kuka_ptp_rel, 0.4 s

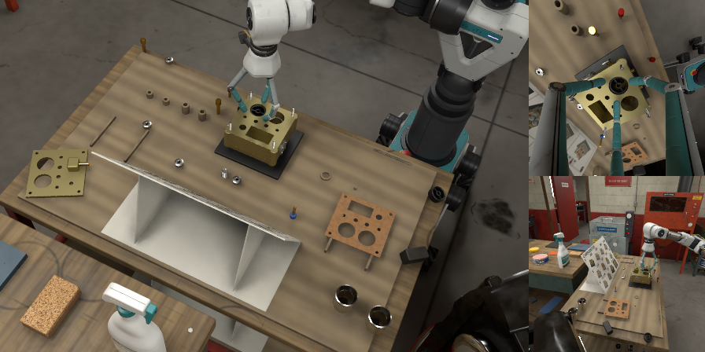R joints 126 67 -88 108 104 -106 -81, 589 -383 115, 0 0 -100, -57 82 0, 52, tips 0 -32 199, 29 16 199, -28 16 199. Torso joints 154. Base. Camera 1451 65 1250, -51 -24 -83, -51 86 7

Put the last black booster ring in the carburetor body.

PTP_REL {A1 4.02, A2 -3.13, A3 -0.50, A4 0.33, A5 2.56, A6 -2.62, A7 7.69}
